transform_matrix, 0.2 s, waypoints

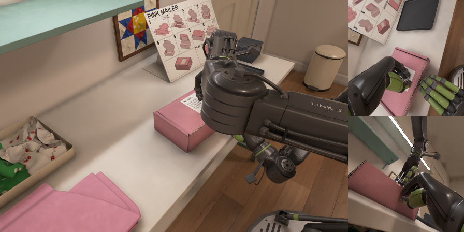R 440 -22 55, 90 -35 -27, 26 -10 96, 8, tips 15 35 124, 21 58 125, 4 58 126, -12 59 121, -28 61 110. L 487 -41 106, -20 23 -95, -63 72 31, 10, tips 15 -34 125, 21 -59 126, 4 -59 126, -13 -60 122, -28 -62 109. Base. Camera 274 599 596, 38 -67 -64, -87 -50 0
right matrix: 0.363 0.255 0.896 0.440 0.932 -0.097 -0.350 -0.022 -0.002 0.962 -0.273 0.055; gripper: 0.008; thumb: 0.015 0.035 0.124; index: 0.021 0.058 0.125; middle: 0.004 0.058 0.126; ring: -0.012 0.059 0.121; little: -0.028 0.061 0.110
left matrix: -0.751 -0.629 -0.201 0.487 -0.660 0.715 0.230 -0.041 0.000 0.306 -0.952 0.106; gripper: 0.010; thumb: 0.015 -0.034 0.125; index: 0.021 -0.059 0.126; middle: 0.004 -0.059 0.126; ring: -0.013 -0.060 0.122; little: -0.028 -0.062 0.109
base: 0.000 0.000 0.000

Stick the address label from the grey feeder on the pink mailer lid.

right matrix: 0.365 0.255 0.896 0.440 0.931 -0.098 -0.351 -0.022 -0.002 0.962 -0.273 0.055; thumb: 0.015 0.036 0.124; index: 0.021 0.059 0.125; middle: 0.004 0.058 0.125
left matrix: -0.725 -0.656 -0.212 0.485 -0.689 0.690 0.221 -0.046 0.001 0.307 -0.952 0.097
